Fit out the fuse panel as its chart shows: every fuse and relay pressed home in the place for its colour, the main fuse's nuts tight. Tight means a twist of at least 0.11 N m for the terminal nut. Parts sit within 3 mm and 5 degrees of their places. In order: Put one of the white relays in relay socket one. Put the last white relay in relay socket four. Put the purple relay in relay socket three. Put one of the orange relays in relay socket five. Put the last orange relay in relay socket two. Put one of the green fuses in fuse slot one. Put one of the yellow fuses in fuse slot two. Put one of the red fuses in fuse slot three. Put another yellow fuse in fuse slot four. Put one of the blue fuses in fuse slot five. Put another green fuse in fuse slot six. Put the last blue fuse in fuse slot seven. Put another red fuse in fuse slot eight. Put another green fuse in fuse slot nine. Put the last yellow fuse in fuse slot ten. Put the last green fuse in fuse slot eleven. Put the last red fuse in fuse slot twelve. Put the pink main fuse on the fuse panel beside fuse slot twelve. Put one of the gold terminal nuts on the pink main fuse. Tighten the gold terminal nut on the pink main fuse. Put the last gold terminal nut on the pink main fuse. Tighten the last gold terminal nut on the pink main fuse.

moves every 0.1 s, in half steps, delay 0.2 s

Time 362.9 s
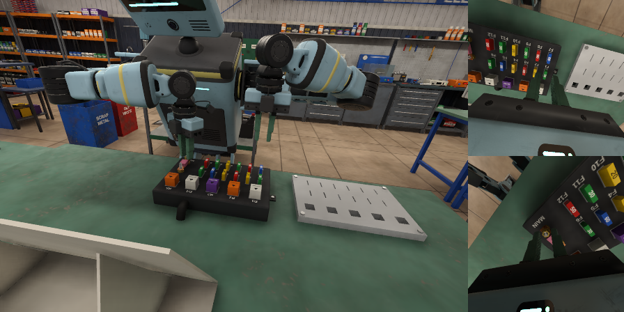C526 R469571394500600500582500443021e392521393 L524549381500600500598500483021e594517405

R500500500500392500500
R500500498500392500500
R500500498500396500500
R500500500500416500500
R500500500500438500500
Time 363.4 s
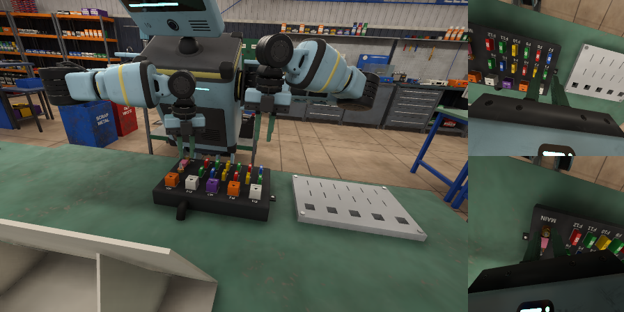C526 R469571394500600500592500539021e391522393 L524549381500600500598500483021e594517405

R500500500500466500500
hold
hold
R500500500500500500493
hold
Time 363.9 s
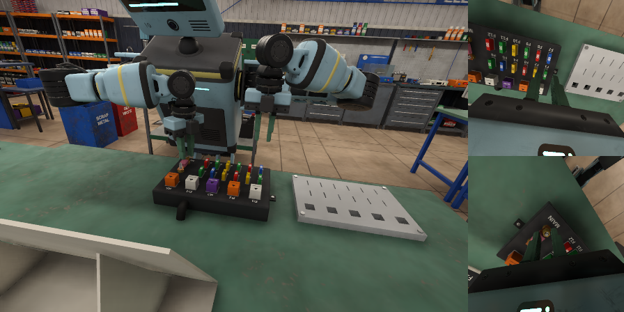C526 R468571394500600500564500577021e391523393 L524549381500600500598500483021e594517405

R500500500500502500494
R500500500
R500500498500500502496
hold
R498502498500500500497
